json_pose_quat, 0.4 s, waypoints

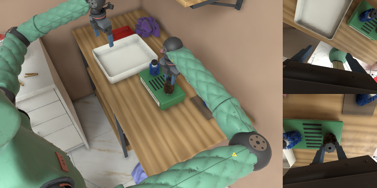R 767 62 164, 0 0 -100, 1 -100 0, 34. L 631 392 313, 0 0 -100, 0 -100 0, 110. Camera 191 -406 974, 40 48 -78, 74 -67 -4
{"right": {"position": [0.767, 0.062, 0.164], "rotation": [0.000, 1.000, 0.003, -0.002], "gripper": 0.034}, "left": {"position": [0.631, 0.392, 0.313], "rotation": [0.001, 1.000, 0.000, -0.001], "gripper": 0.110}}

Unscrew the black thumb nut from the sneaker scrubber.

{"right": {"position": [0.766, 0.061, 0.164], "rotation": [-0.001, 0.932, 0.363, 0.001], "gripper": 0.031}, "left": {"position": [0.631, 0.393, 0.313], "rotation": [0.000, 1.000, 0.000, -0.001]}}
